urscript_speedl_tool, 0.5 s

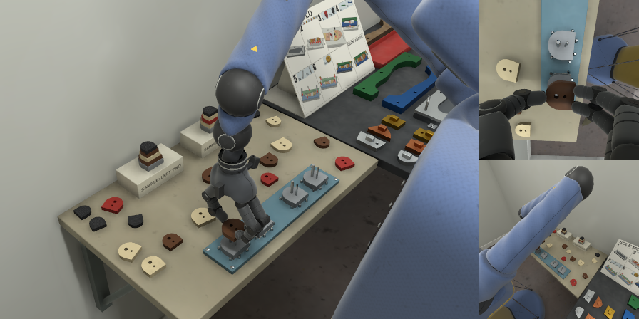R -6 885 854, 1 100 -1, 75 -1 -67, 43, tips 0 -33 159, 15 33 160, -15 33 161. Base. Camera 967, 1 63 78, 100 -1 0

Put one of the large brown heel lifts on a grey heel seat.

speedl(in_tool([0.000, -0.003, 0.012, 0.00, 0.00, 0.00]), a=5)
rq_move(207)
set_thumb([0.000, 0.000, 0.000])
set_index([0.000, 0.000, 0.000])
set_middle([0.000, 0.000, 0.000])
set_base([0.000, 0.000, 0.000])
